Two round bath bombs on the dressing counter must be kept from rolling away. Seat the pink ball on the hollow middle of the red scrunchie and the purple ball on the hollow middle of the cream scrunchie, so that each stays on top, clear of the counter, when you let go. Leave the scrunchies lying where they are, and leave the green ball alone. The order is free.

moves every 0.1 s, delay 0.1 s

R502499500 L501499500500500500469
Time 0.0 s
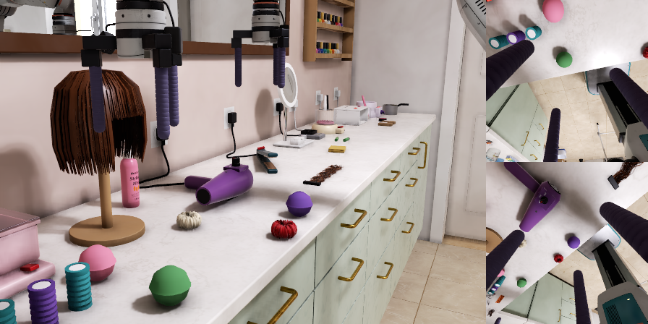C513 R512518543500600500548500588116e605449509 L463526420500600500548500588116e555442390

L498504501
R501499500 L493512503
L485521506
L477529509
L473533509
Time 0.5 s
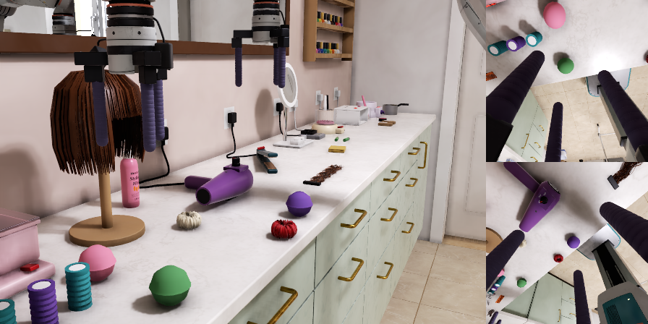C513 R512518543500600500548500588116e605450509 L456535422500600500548500588085e547447393

L473534507
L475535507
L478537508
L481539507
L483539506
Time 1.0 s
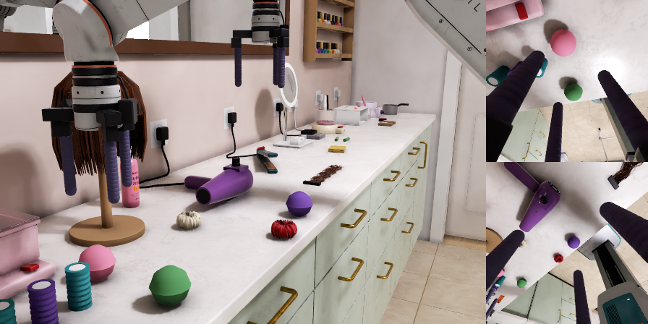C513 R512518543500600500548500588116e605449509 L443554426501600500548500588085e534458397

L489533504
L495523502
L499511500
L501503500
hold
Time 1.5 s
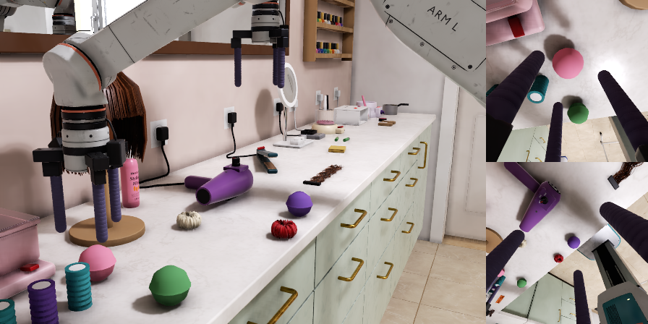C513 R512518543500600500548500588116e605449509 L438568427500600500548500588085e526467400

hold
hold
hold
L502498500
L503497500
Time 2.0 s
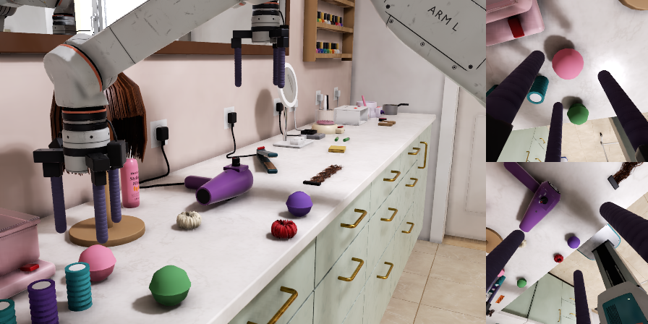C513 R512518543500600500548500588116e605449509 L438568428500600500548500588085e526467400

hold
hold
L501500500
L502509500
L502520501
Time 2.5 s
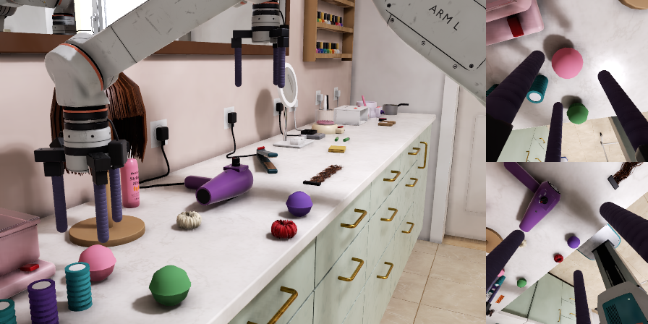C513 R512518543500600500548500588116e605449509 L439569428500600500548500588085e526467400

L502529501
L502533501
L502527501
L501518501
L501508500
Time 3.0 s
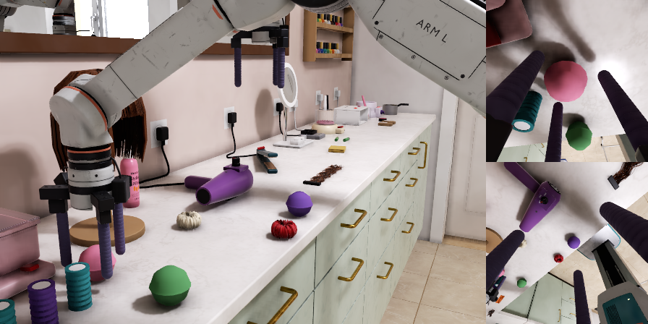C513 R511518543500600500548500588116e605449509 L439583428500600500548500588085e523472402

hold
hold
L502498500500500500471
hold
L501499501
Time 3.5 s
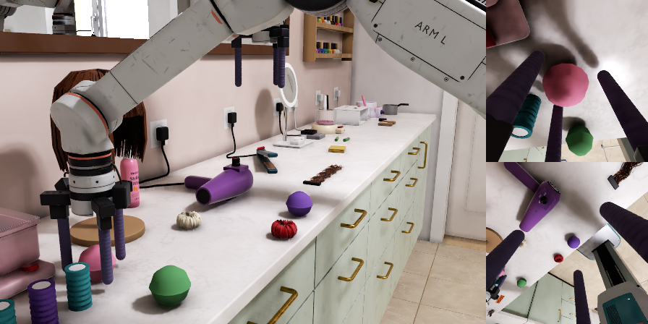C513 R512518543500600500548500588116e605449509 L439585428500600500548500588075e522474402

hold
L501497500
L501489500
L501479500500500501490
L501468500
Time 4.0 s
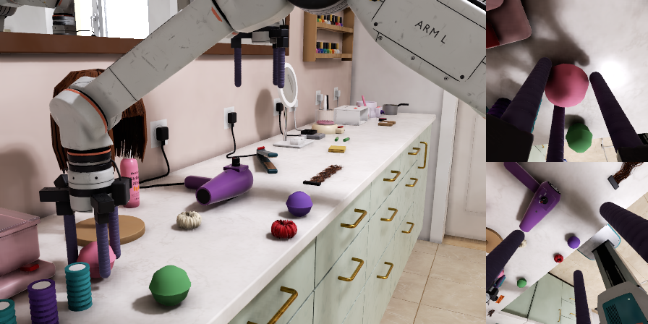C513 R511518543500600500548500588116e605449509 L439581428500600500548500588062e524471402

L502464500500500500500
L502469500
L502479499
L501489499
hold
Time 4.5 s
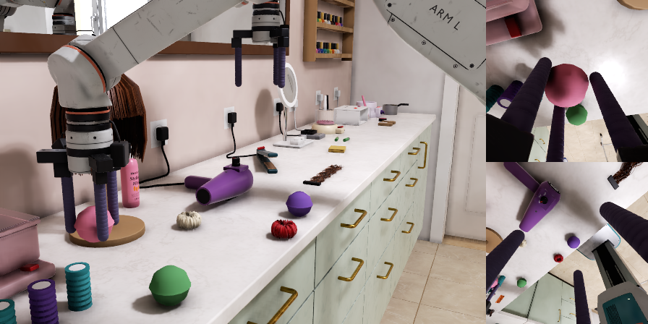C513 R512518543500600500548500588116e605449509 L439568428500600500548500588062e527467400

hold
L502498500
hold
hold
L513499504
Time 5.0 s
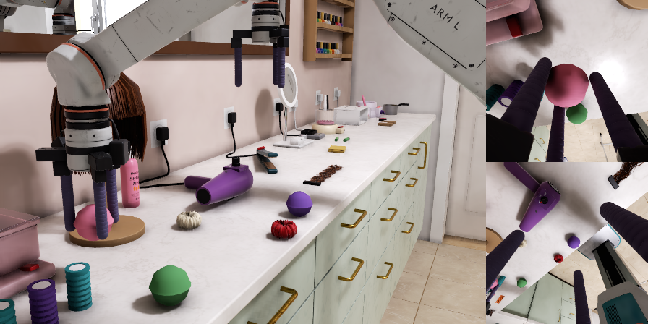C513 R512518543500600500548500588116e605449509 L439567428500600500548500588062e527466400

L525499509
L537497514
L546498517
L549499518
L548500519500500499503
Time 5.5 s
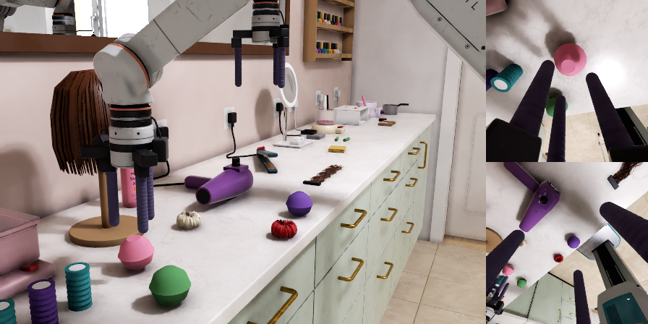C513 R512518543500600500548500588116e605449509 L459568436499600500548500588052e540455403

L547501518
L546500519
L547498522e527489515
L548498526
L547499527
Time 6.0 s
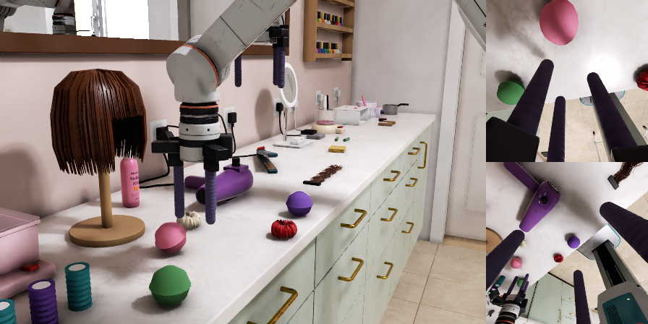C513 R512518543500600500548500588116e605450509 L482568446499600500547500588055e553448408

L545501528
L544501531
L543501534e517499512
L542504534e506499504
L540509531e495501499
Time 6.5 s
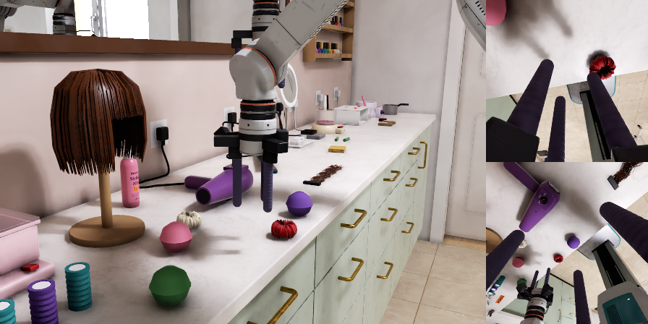C513 R512518544500600500548500588116e605450509 L509569465499600500547501588055e569444416

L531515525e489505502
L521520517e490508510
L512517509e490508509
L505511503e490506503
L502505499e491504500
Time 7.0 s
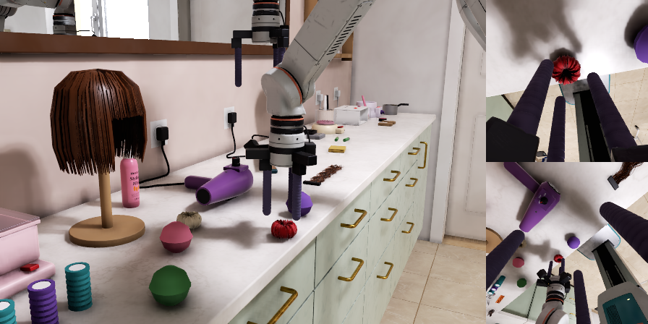C513 R512518544500600500548500588116e605449509 L519577474500600500548500588055e567446419

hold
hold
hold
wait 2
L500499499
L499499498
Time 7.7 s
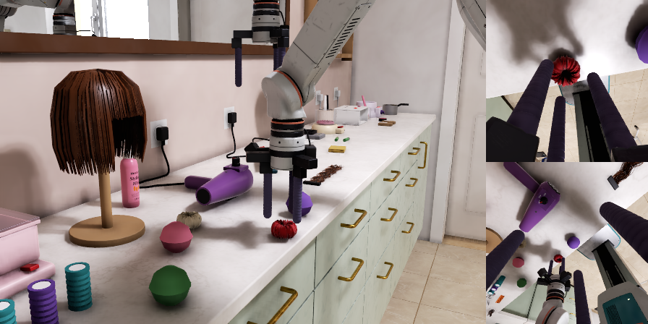C513 R512518544500600500548500588116e605450509 L519578473500600500548500588055e565446418

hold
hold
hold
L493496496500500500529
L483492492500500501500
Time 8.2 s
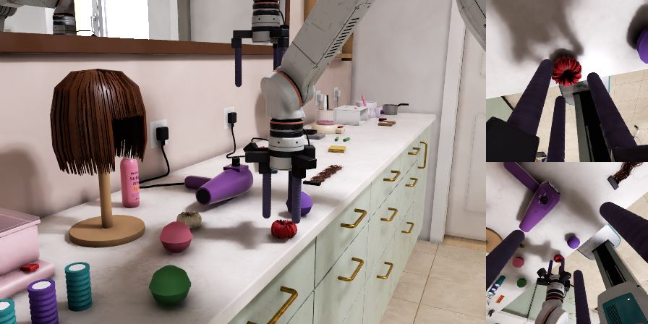C513 R512518544500600500548500588116e605450509 L518578473500600500548500588055e565446418

L473487489
L466484486500500502500
L460483484
L458483483500500502500
L458484484500500503500
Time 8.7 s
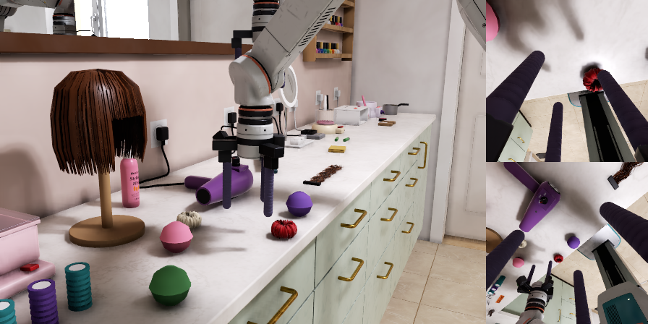C513 R512518544500600500548500588116e605450509 L500571466498600500548501588084e559446413

L458484484500500503500
L458483484500500503500
L458484483500500503500
L461493485499500503500
L467504489
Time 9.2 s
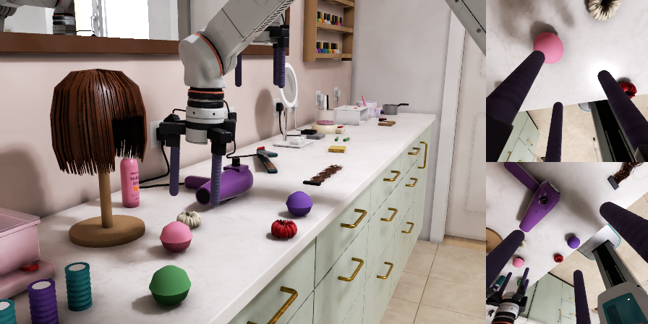C513 R512518543500600500548500588116e605449509 L474563457493600500548503588084e548450406

L479511494500500502500
L491512498
L499507499
hold
hold
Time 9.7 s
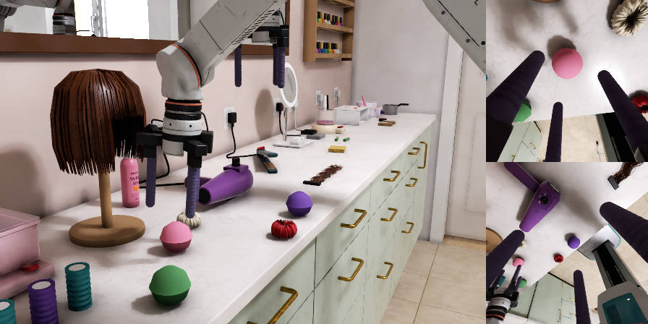C513 R512518543500600500548500588116e605449509 L468567455492600500548504588084e544453407

hold
hold
hold
hold
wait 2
L501509500
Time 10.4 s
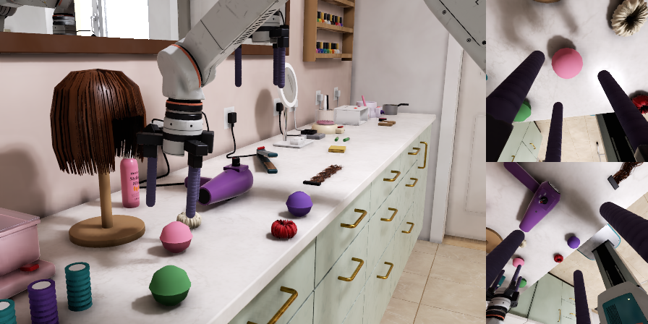C513 R512518543500600500548500588116e605449509 L468567455491600500548504588084e544453407

L501520500
L499530499
L497534499
L498529499
L500518500
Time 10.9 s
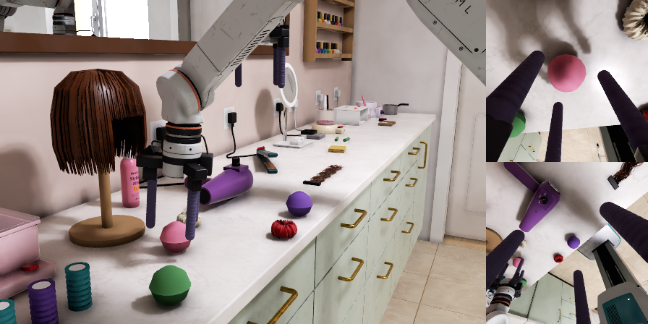C513 R512518544500600500548500588116e605449509 L467580455492600500548504588084e539458410

L501507500
hold
hold
L501499500500500500471
hold
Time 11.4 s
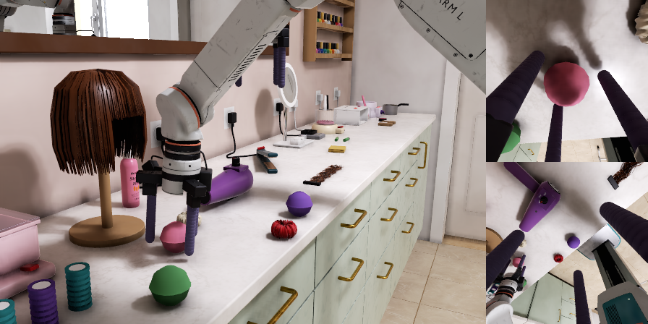C513 R512518543500600500548500588116e605449509 L467585455491600500548504588084e538460412

hold
hold
hold
hold
L501497499
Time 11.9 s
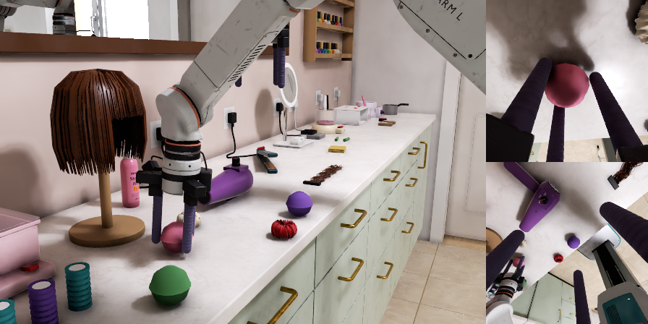C513 R512518543500600500548500588116e605449509 L467585455491600500548504588062e537460412

L501489500500500500492
L501478501
L502468500
L504463499
L504469499
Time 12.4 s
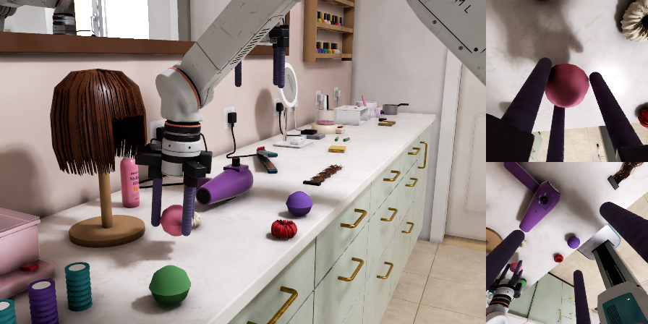C513 R512518543500600500548500588116e605449509 L468573456491600500548504588062e542455408

L503480499
L502490500
hold
hold
L501499499
